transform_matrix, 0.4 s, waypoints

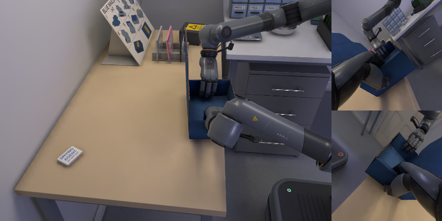R 593 -106 20, 11 -7 -99, -14 99 -8, 4, tips 16 45 121, 25 65 123, 6 65 123, -14 65 120. L 559 147 46, 12 -34 -93, -10 93 -35, 13, tips 17 -36 121, 25 -66 125, 6 -66 125, -14 -66 121. Base. Camera 587 866 699, 15 -76 -63, -99 -16 -3
right matrix: -0.984 -0.136 0.111 0.593 -0.144 0.987 -0.066 -0.106 -0.101 -0.081 -0.992 0.020; gripper: 0.004; thumb: 0.016 0.045 0.121; index: 0.025 0.065 0.123; middle: 0.006 0.065 0.123; ring: -0.014 0.065 0.120
left matrix: -0.988 -0.103 0.118 0.559 -0.137 0.931 -0.338 0.147 -0.075 -0.350 -0.934 0.046; gripper: 0.013; thumb: 0.017 -0.036 0.121; index: 0.025 -0.066 0.125; middle: 0.006 -0.066 0.125; ring: -0.014 -0.066 0.121
base: 0.000 0.000 0.000

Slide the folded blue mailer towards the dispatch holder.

right matrix: -0.986 -0.134 0.099 0.593 -0.143 0.986 -0.086 -0.109 -0.087 -0.099 -0.991 0.004; gripper: 0.000; thumb: 0.021 0.068 0.109; index: 0.024 0.054 0.120; middle: 0.006 0.062 0.121; ring: -0.014 0.062 0.119
left matrix: -0.988 -0.121 0.098 0.562 -0.138 0.972 -0.189 0.146 -0.072 -0.200 -0.977 0.041; gripper: 0.000; thumb: 0.020 -0.055 0.114; index: 0.024 -0.051 0.120; middle: 0.006 -0.057 0.122; ring: -0.014 -0.064 0.120
